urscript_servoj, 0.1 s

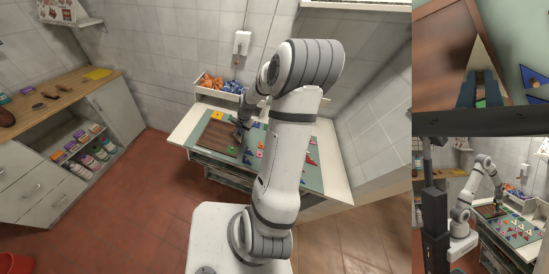R joints 0 26 112 0 41 36, 544 4 69, 0 0 -100, -58 -82 0, 11. Torso joints 455. Base. Camera 1 156 662, 64 5 -76, 8 -100 0
servoj([-0.0085, 0.4621, 1.9620, -0.0060, 0.7152, 0.6297])
rq_move(230)
set_torso([0.455])
set_base([0.000, 0.000, 0.0000])

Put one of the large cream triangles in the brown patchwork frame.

servoj([-0.0254, 0.4634, 1.9748, 0.0060, 0.7046, 0.6993])
rq_move(254)
